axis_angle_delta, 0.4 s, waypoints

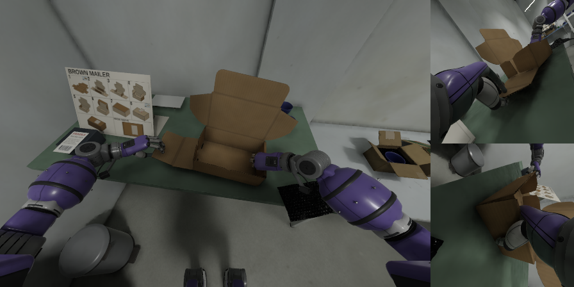R 453 -185 847, 56 -7 -83, 9 100 -2, 3, tips 16 38 124, 19 56 125, 4 54 124, -12 51 121. L 489 234 879, 28 -54 -79, -35 71 -61, 12, tips 15 -32 123, 21 -56 124, 4 -63 126, -13 -64 123. Base. Head 0 51. Camera 133 1 1371, 64 0 -77, 0 -100 0

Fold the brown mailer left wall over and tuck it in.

right position: 0.0 -0.2 -1.2; rotation: -0.17 -0.90 0.40 0.7; gripper: 0.0; thumb: 0.4 3.7 -2.0; index: 0.1 -2.2 -1.1; middle: 0.1 -0.8 -0.4; ring: 0.1 -0.4 -0.2
left position: 0.2 0.0 -0.1; rotation: 0.57 0.76 0.31 0.3; gripper: 0.0; thumb: 0.1 -1.5 -0.5; index: 0.0 0.8 -0.3; middle: 0.1 1.1 -0.4; ring: 0.1 0.8 -0.3
